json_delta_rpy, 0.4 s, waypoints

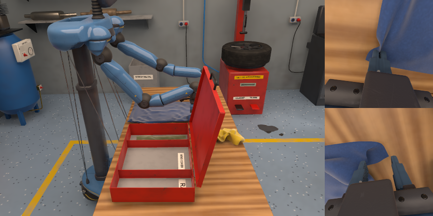R 609 -207 38, 0 -1 -100, -21 -98 1, 48. L 702 101 14, 1 0 -100, -100 8 -1, 2. Base. Camera 476 -1588 834, -5 89 -45, 100 3 -4

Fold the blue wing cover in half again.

{"right": {"position": {"x": 2.9, "y": -0.9, "z": 2.9}, "rotation": {"roll": 0.2, "pitch": 0.2, "yaw": 7.4}, "grip": 0.54}, "left": {"position": {"x": -0.9, "y": 0.3, "z": -4.3}, "rotation": {"roll": -0.1, "pitch": 0.3, "yaw": -0.1}, "grip": 0.05}, "base": {"forward": 0.3, "left": -0.1, "turn_left": 0.0}}
